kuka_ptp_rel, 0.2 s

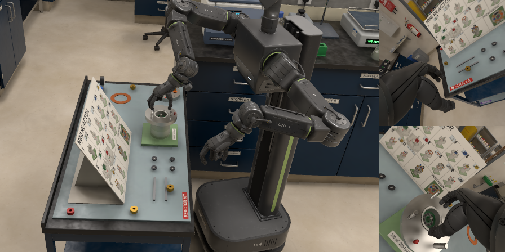R joints 110 7 -119 106 64 -69 112, 491 44 153, 0 0 -100, 100 -7 0, 56, tips 12 5 105, 20 73 105, 5 73 105, -8 34 55, -18 32 49. L joints 128 106 -119 119 75 -66 16, 413 455 206, 0 0 -100, -100 0 0, 55, tips 13 -5 105, 20 -72 105, 5 -73 105, -8 -34 55, -18 -33 50. Torso joints 715. Base. Camera 903 1522 1146, -28 -77 -57, -95 29 8

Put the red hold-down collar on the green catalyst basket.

R: PTP_REL {A1 3.87, A2 5.82, A3 1.32, A4 4.69, A5 2.33, A6 -0.41, A7 -3.26}
R: GRIP(54.3)
R: SET_thumb({thumb_x 0.7, thumb_y 1.4, thumb_z 0.1})
L: PTP_REL {A1 -0.01, A2 -0.07, A3 -0.02, A4 0.00, A5 -0.02, A6 0.01, A7 0.08}
L: GRIP(55.0)
